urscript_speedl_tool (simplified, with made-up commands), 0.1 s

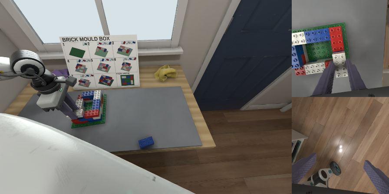R 539 410 -77, 0 100 0, 39 0 -92, 128. L -322 441 263, 0 100 0, 18 0 -98, 30. Base. Head 22 51. Camera 530, 0 78 63, 100 0 0

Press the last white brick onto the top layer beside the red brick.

right: speedl(in_tool([0.000, 0.000, 0.000, 0.00, 0.00, 0.00]), a=5)
right: rq_move(0)
left: speedl(in_tool([0.018, 0.002, 0.040, 0.00, 0.00, 0.00]), a=5)
left: rq_move(213)
set_base([0.000, 0.000, 0.00])
set_head([0.00, 0.00])
